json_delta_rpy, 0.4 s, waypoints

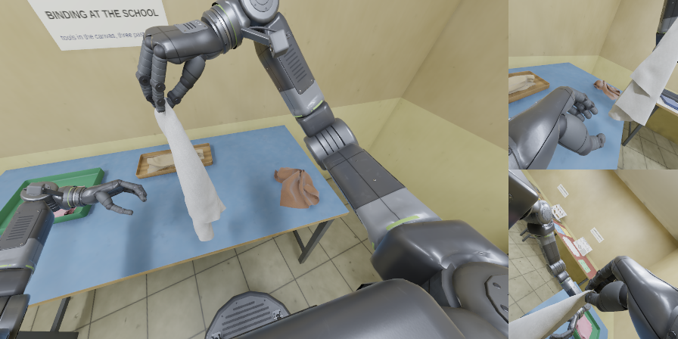R 388 50 537, -4 55 -83, -45 74 51, 0, tips 14 39 125, 21 53 126, 4 52 127, -12 47 121, -27 49 110. L 458 257 202, -55 -68 -48, -72 68 -15, 36, tips 15 -21 125, 21 -72 125, 4 -72 125, -13 -73 122, -28 -75 109. Base. Camera 70 -20 674, 66 -19 -72, -27 -96 0

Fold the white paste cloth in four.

{"right": {"position": {"x": -8.3, "y": 5.2, "z": 1.1}, "rotation": {"roll": -0.3, "pitch": -0.7, "yaw": 3.4}, "thumb": {"thumb_x": 2.7, "thumb_y": 19.1, "thumb_z": -6.7}, "index": {"index_x": -0.7, "index_y": -8.8, "index_z": -3.2}, "middle": {"middle_x": 0.8, "middle_y": -8.6, "middle_z": -3.9}, "ring": {"ring_x": 0.1, "ring_y": 0.7, "ring_z": 0.8}, "little": {"little_x": 0.1, "little_y": 0.0, "little_z": 0.0}}, "left": {"position": {"x": -7.1, "y": 1.4, "z": -0.3}, "rotation": {"roll": -0.4, "pitch": 0.9, "yaw": -1.4}, "grip": 0.38, "thumb": {"thumb_x": 0.1, "thumb_y": -0.4, "thumb_z": 0.0}, "index": {"index_x": 0.0, "index_y": -0.1, "index_z": 0.0}, "middle": {"middle_x": 0.0, "middle_y": -0.1, "middle_z": 0.0}, "ring": {"ring_x": 0.0, "ring_y": -0.1, "ring_z": 0.0}, "little": {"little_x": 0.0, "little_y": -0.2, "little_z": 0.0}}, "base": {"forward": -0.1, "left": 0.0, "turn_left": 0.0}}
